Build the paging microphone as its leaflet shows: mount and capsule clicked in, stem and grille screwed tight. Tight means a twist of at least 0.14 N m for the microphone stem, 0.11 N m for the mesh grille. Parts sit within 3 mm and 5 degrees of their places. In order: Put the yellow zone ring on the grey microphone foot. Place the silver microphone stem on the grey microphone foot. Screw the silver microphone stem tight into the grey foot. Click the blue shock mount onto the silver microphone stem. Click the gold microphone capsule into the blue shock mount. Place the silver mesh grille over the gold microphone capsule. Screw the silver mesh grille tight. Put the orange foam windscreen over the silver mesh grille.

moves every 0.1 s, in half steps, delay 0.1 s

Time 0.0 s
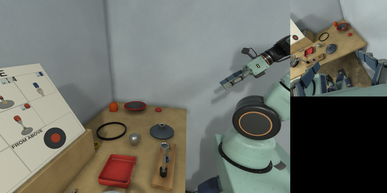C521 R597550417427566520539515591138e629477321

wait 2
R497498503504496499500
R494494507507492495500e494494507
R491490510512486491500e487490511
R486486514517482487500e483488513
R479482519520476486500e483486517
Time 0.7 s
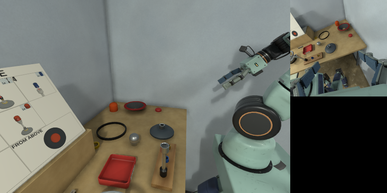C521 R595549419429568519532507595138e628476323

R473478523526470484500e478484521
R467476526530462482500e475482525
R459474527533456481500e470480529
R449472530536452478500e466480528
R441472531538446475500e458478531
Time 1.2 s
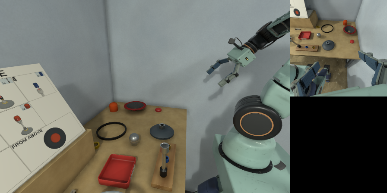C521 R586543425436575515496478597138e621471329

R438472534539442474500e449476535
R433476538541438472500e442476537
R423478538542432471500e435478538
R408482535542424471500e430482540
R399488532541418472500e426486541
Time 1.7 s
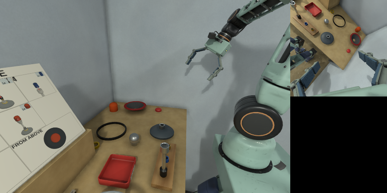C521 R567536435450586511436455562138e607465339

R390496527539414472500e424488542
R377504521537410473500e421492541
R368512514534408476500
R365522505531404480500
R363530495527404481500
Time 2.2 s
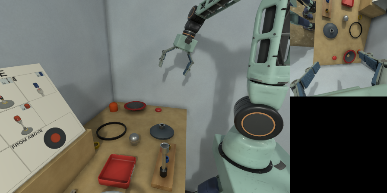C521 R535537441466594506408468476138e584462351

R359540483524402484500e423514538
R357550473521400488500
R367556465516402492500
R367560455513404495500
R373564448510408498500
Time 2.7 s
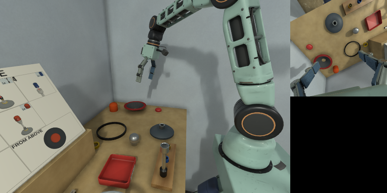C521 R498550434477597497465489407138e562467362

R385564439507410502500
R396564435503416503500
R403564432502422506500
R414562432501426508500
R424558431499430509500
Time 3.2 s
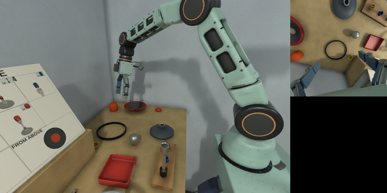C521 R468567417484597485544493411138e543476369

R434550433497440510500
R442546439495448510500
R450542442495452510500
R461534449495460510500
R468528455495466508500
